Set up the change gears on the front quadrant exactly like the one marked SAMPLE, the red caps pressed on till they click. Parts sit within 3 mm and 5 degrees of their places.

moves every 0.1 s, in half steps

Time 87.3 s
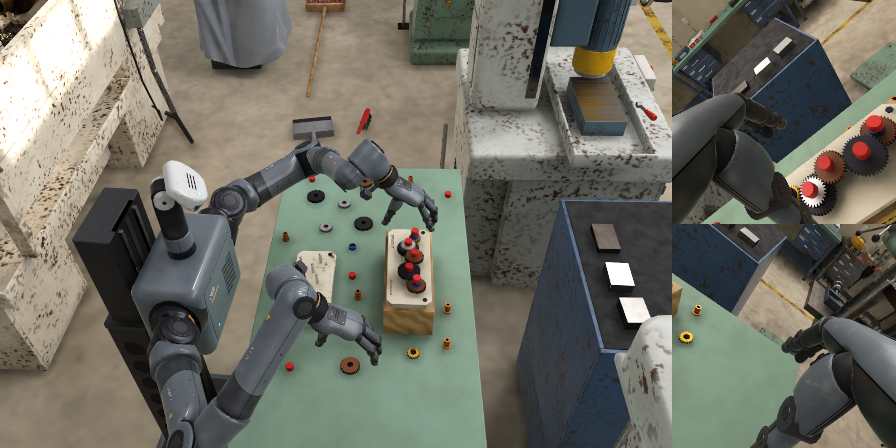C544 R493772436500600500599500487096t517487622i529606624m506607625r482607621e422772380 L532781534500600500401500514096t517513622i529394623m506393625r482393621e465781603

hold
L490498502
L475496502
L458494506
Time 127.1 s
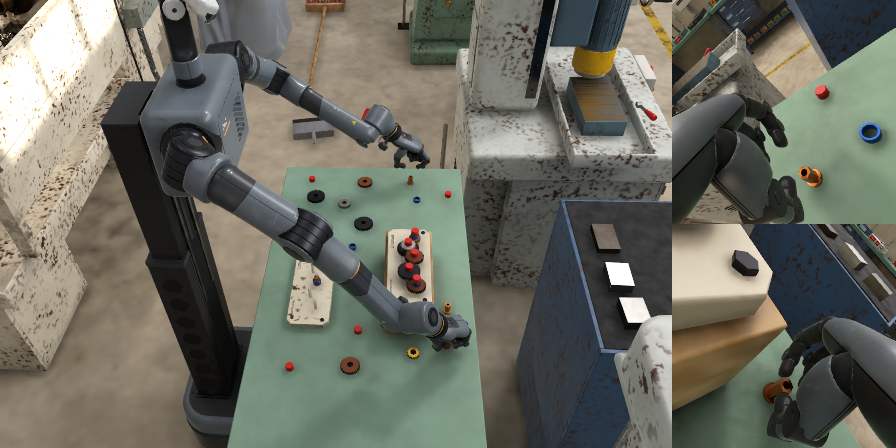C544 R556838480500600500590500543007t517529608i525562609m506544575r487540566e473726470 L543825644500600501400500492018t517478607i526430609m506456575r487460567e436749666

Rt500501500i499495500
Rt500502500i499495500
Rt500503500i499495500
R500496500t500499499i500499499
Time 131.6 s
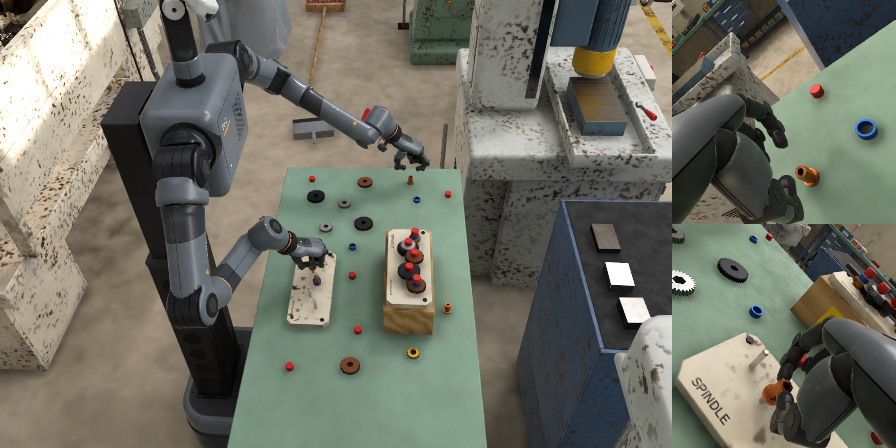C544 R467830543505600504596494528002t516532607i525556609m506545563r487542557e411758452 L544828644500600501400500498016t517477607i526432609m506456575r487460567e437749666

R500532500 L504546502498520499500t501500500i500501500m500499500r500501500
R500518500 L502544501498514499500t500498499i500503499m500500499r500500499
R500506500 L500536500t500500501i500499501m500500501r500500501
Rt504511496i499489493r500501499 L499520497t500499500i500502500
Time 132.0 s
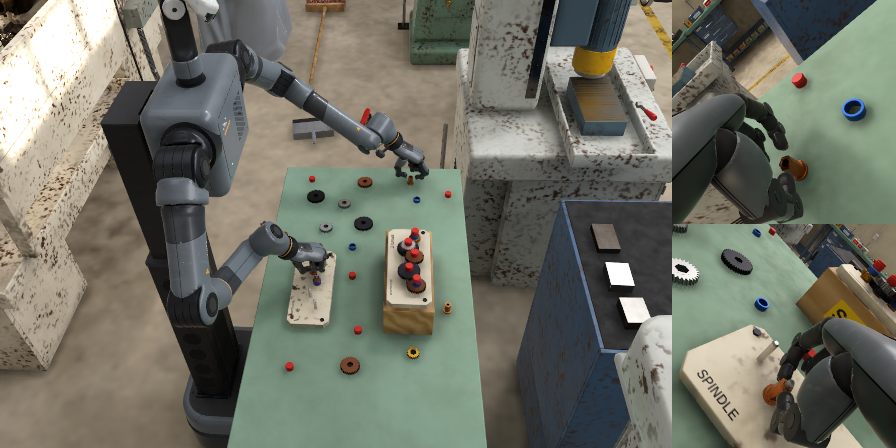C544 R467834543506600504596494528002t516532607i525556609m506545563r487542557e410759454 L544837644501600500400501508013t518475607i526434608m506456574r487460566e440751663

L498508499t500501501i500499501
hold
L500500500
Rt502508497i499491495 Lt500497500i500503500
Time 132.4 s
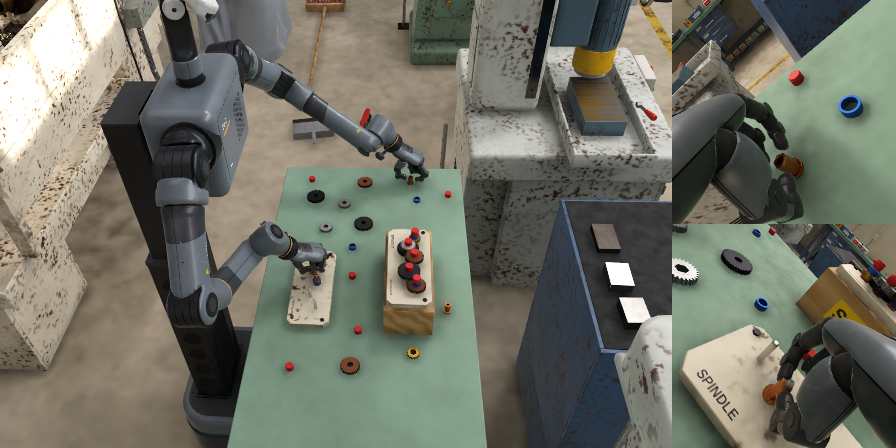C544 R467834543506600504596494528003t517532607i525556609m506545563r486543556e410759454 L544838644501600500400501508014t518475608i526433609m506456575r487460566e440751663

Rt501503499i500497498 L500500500t500495500i500505500
R500500500t500499500i500501500e507500499 L501502503
Rt500498500e507500499 Lt500497500i500505500
R500498500t500498500i500502500 L500500500t500498500i500505500
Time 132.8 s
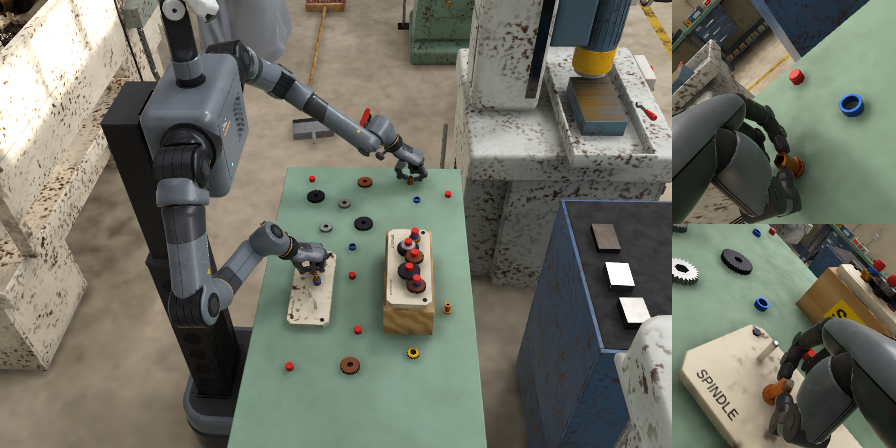C544 R467834543506600504596494528005t516530607i525558609m506545563r486543556e411759453 L544838644501600500400501508006t518470608i525439609m506456575r487460566e440751663

R500496500t500497500i500503500 Li500505500
R500490500t500495500i501508500m500500502r500499502 Lt500498500i500505500
R500476500t500490500i501512500m500499506r500499505 Lt499500500i500500499
R500460500t501490500i501513500m500498507r500499505 Lt500498498i500503498m500500499r500500499
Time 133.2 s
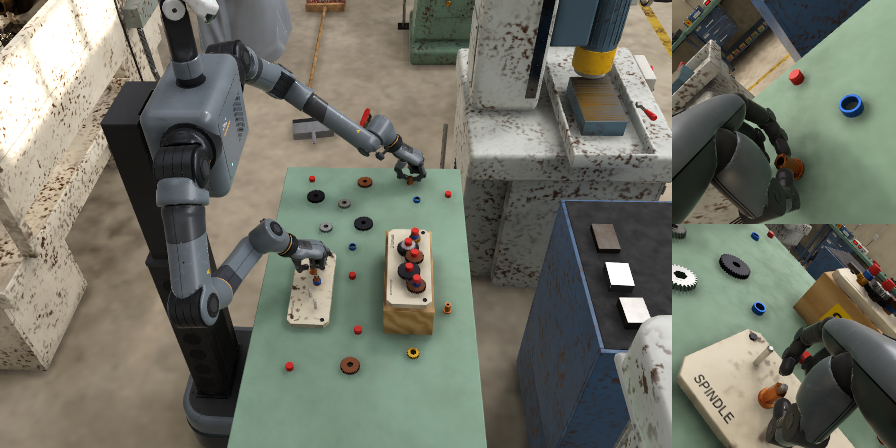C544 R467830543506600504596494528017t516522607i526567609m506544567r487542559e411758453 L544838644501600500400501508004t517470608i525442609m506456575r487460566e440751663

R499442502t501494501i501509500m500499507r500499505 L500496500t501494497i500506496m500500497r500500497
R502430501t501498500m500500506r500499505e506484485 L500490500t501490496i499510495
R508426492500502500500r500499505e512478481 L500476500m500500497r500500497
R519430480e515472476 L498462499t501490496i499510495m500500497r500500497
